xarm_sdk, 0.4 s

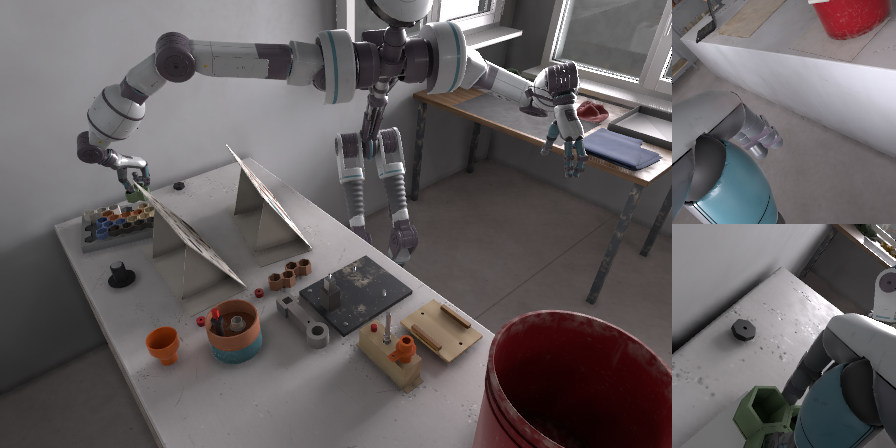R -12 -931 119, -1 2 -100, -52 85 2, 14, tips 21 34 153, 23 80 154, 9 55 79. L 490 437 317, 0 0 -100, -100 0 0, 119, tips 21 14 152, 30 -130 154, 6 -130 154. Base. Camera 1618 -494 1028, -79 15 -59, 21 98 -2
right.set_servo_cartesian([-12.5, -930.7, 119.0, 179.1, 0.2, -148.7])
right.set_gripper_position(96)
right.move_thumb(21.4, 33.7, 152.9)
right.move_index(23.1, 80.3, 154.4)
right.move_middle(8.8, 54.8, 78.8)
left.set_servo_cartesian([489.8, 436.7, 317.1, 180.0, -0.1, -90.0])
left.set_gripper_position(850)
left.move_thumb(21.4, 13.5, 151.9)
left.move_index(29.9, -129.6, 153.6)
left.move_middle(5.8, -130.1, 154.5)
base.move(0.0, 0.0, 0.0)

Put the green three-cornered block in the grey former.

right.set_servo_cartesian([3.0, -986.1, 104.2, 179.8, -0.2, -139.3])
right.set_gripper_position(1)
right.move_thumb(24.4, 60.4, 144.8)
right.move_index(27.5, 54.7, 145.6)
right.move_middle(8.8, 54.8, 78.7)
left.set_servo_cartesian([489.6, 436.7, 317.2, 180.0, 0.0, -90.0])
